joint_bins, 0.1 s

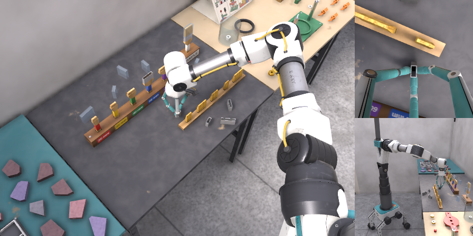R joints 33 92 -57 105 85 -65 -28, 384 -610 25, 0 0 -100, 73 68 0, 10, tips 0 -13 199, 10 6 199, -8 5 199. Torso joints 369. Base. Camera 307 160 1188, 5 -53 -84, -100 -10 0

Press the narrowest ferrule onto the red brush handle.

129 130 129 129 130 126 128 0 128 128 128 128 128 128 129 128 128 128 128 128 128
